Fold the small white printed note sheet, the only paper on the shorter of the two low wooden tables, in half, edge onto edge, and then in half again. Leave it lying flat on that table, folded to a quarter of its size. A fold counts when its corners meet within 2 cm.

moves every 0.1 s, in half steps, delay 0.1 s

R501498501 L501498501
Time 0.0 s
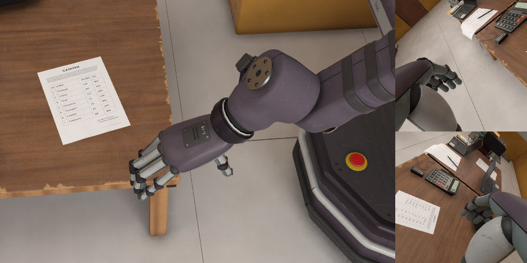C555 R483707498500600500401500485114t515476637i521609641m504609641r487610636l472611618e582595505 L503712378500600500599500514114t515524637i521391641m504391640r487390636l472389618e604600375

R493508490500508500500
R477522475500522497500
R461538457499534496500
R447550443499542496500
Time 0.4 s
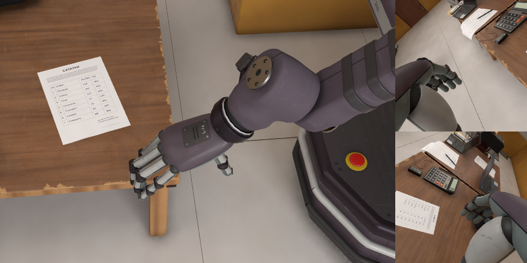C555 R481710495501600500400501494114t515476637i521609641m504609641r487610636l472611618e579598497 L503712378500600500599500514114t515524637i521391641m504391640r487390636l472389618e603600375

R440560436499544496500
R434570430499544496500
R433580429499544496500
R433588426499544496500
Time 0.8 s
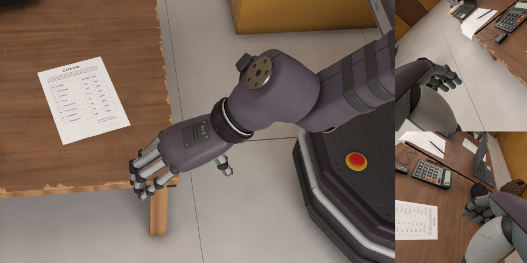C555 R472718487504600498401504514114t515476637i521609641m504609641r487610636l472611618e573606482 L503712378500600500599500514114t515524637i521391641m504391640r487390636l472389618e603600375

R434594427499546496500
R437602430500546497500
R441606437500546497500
R449612444499544496500
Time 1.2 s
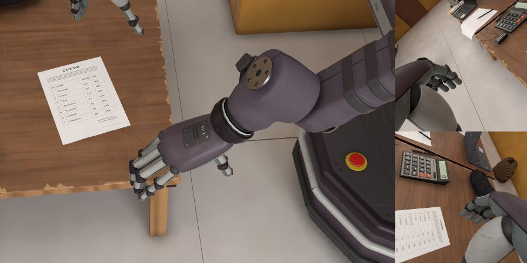C555 R462733476506600497408507538114t515476637i521609641m504609641r487610636l472611618e564625467 L503712378500600500599500514114t515524637i521391641m504391640r487390636l472389618e604600375

R459612454499544496500
R467612462497544497500
R477606472497538497500
R486598483499528499500
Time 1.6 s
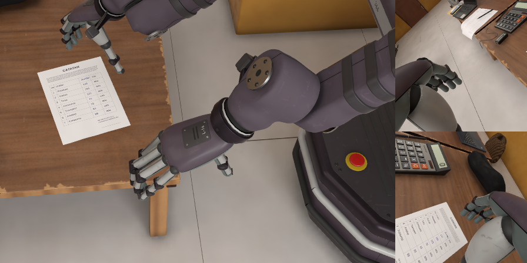C555 R455750468508600494420510559114t515476637i521609641m504609641r487610636l472611618e557647460 L503712378500600500599500514114t515524637i521391641m504391640r487390636l472389618e604600375

R491576492
R497546497500508500500
R499520499
hold
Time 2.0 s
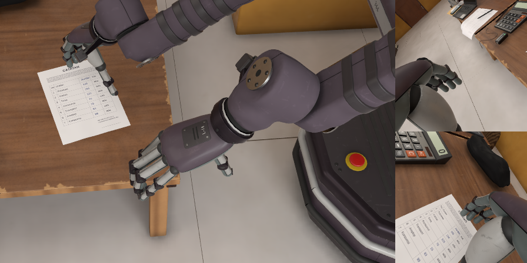C555 R454762467508599493426511566114t515476637i521609641m504609641r487610636l472611618e553662460 L503712378500600500599500514114t515524637i521391641m504391640r487390636l472389618e604600375

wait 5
R501496501
hold
hold
hold
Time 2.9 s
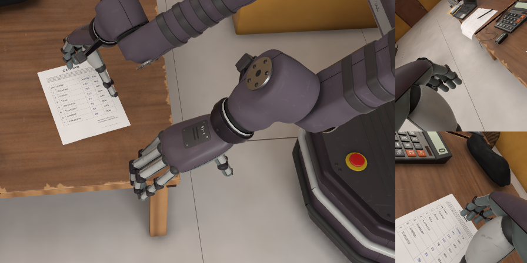C555 R454762466508599493426510566114t515476637i521609641m504609641r487610636l472611618e553663460 L503712378500600500599500514114t515524637i521391641m504391640r487390636l472389618e604600375

R501500501
R501520501
R501540501
R501550501
R501546501
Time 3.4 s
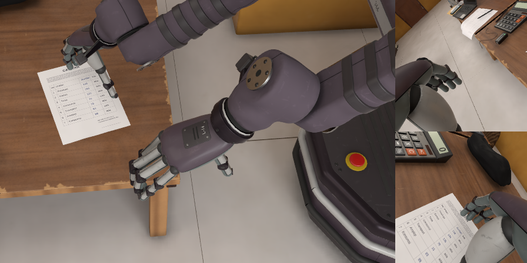C555 R454764467508599493426510566114t515476637i521609641m504609641r487610636l472611618e553664460 L503712378500600500599500514114t515524637i521391641m504391640r487390636l472389618e604600375

R500532500
R503522500
R501512501
R501506501
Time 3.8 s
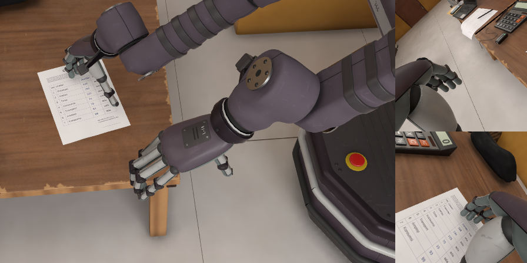C555 R454771467508599493426511566114t515476637i521609641m504609641r487610636l472611618e553670461 L503712378500600500599500514114t515524637i521391641m504391640r487390636l472389618e604600375

hold
hold
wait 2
R500500500
R500502500
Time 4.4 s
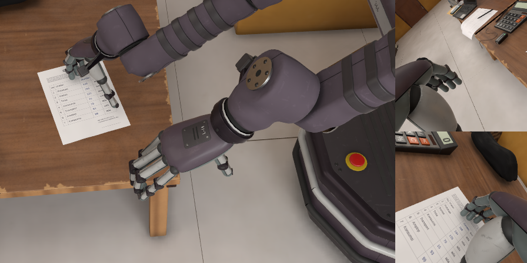C555 R454772467508599493426510566114t515476637i521609641m504609641r487610636l472611618e552670461 L503712378500600500599500514114t515524637i521391641m504391640r487390636l472389618e604600375

R503504500
R503506500
R503506500
R500506500
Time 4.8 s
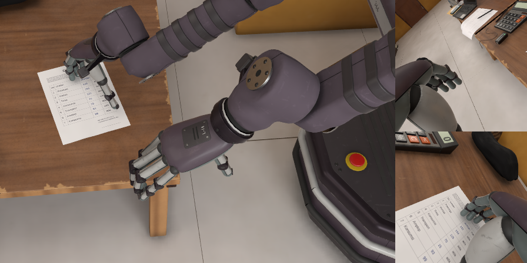C555 R454773466508599493426510566114t515476637i521609641m504609641r487610636l472611618e552671461 L503712378500600500599500514114t515524637i521391641m504391640r487390636l472389618e604600375

hold
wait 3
R503500500
R503502500
R503504500
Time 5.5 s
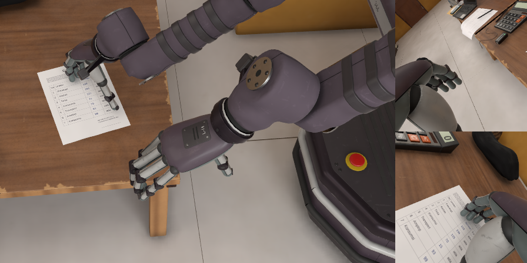C555 R454773466508599493426510566114t515476637i521609641m504609640r487610636l472611618e552672461 L503712378500600500599500514114t515524637i521391641m504391640r487390636l472389618e604600375

hold
hold
hold
hold
R504504499499496499500
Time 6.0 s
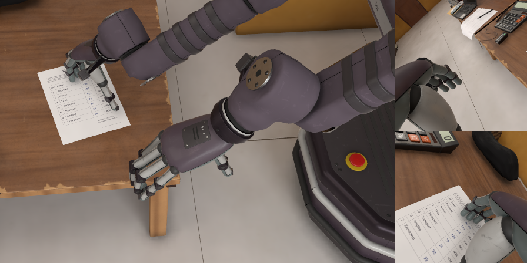C555 R454774466507600494426510566114t515476637i521609641m504609640r487610636l472611618e553672461 L503712378500600500599500514114t515524637i521391641m504391640r487390636l472389618e604600375

R508504497497488497500
R515504493497476497500
R525502488497462497500m501500501
R531502486497454500500
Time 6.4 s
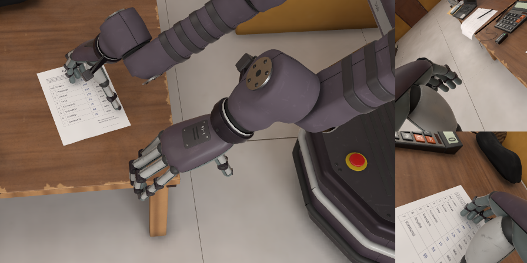C555 R455774466508599494421510561114t515476637i521609641m503611640r487610636l472611618e553671461 L503712378500600500599500514114t515524637i521391641m504391640r487390636l472389618e604600375

R532502484499448499500
R532502484499446499500m501497501
R531502486497444497500
R531502486497444497500m501496501
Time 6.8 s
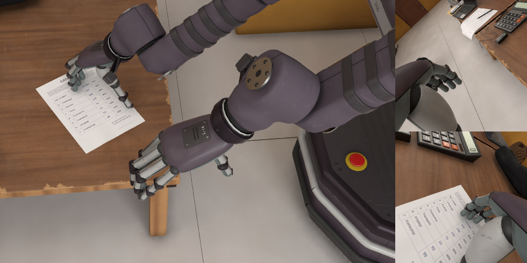C555 R459773464509600497408510538114t515475637i521609641m504611640r487610636l472611618e555663458 L503712378500600500599500514114t515524637i521391641m504391640r487390636l472389618e603600375

R528502488497444497500
R527504487499444499500
R523504488499444499500m501498501
R521504487499444499500
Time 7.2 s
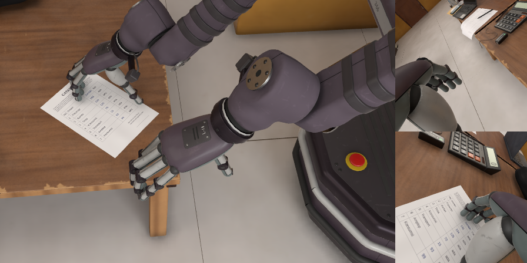C555 R463773462510599499401510510114t515476637i521609641m504609640r487610636l472611618e554656461 L503712378500600500599500514114t515524637i521391641m504391640r487390636l472389618e604600375

R518502487497444497500
R515504487497446497500
R514504489497446497500
R511504489499456499500m501500501
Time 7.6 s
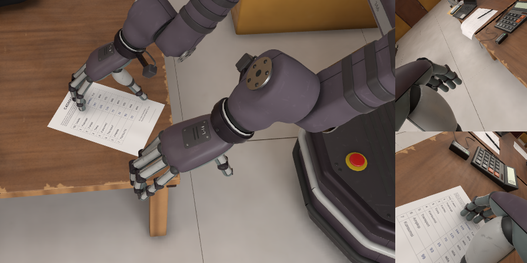C555 R465773460510600502402510481114t515476637i521609641m504608641r487610636l472611618e551651469 L503712378500600500599500514114t515524637i521391641m504391640r487390636l472389618e604600375

R510504493499470499500
Rm501501501
hold
hold
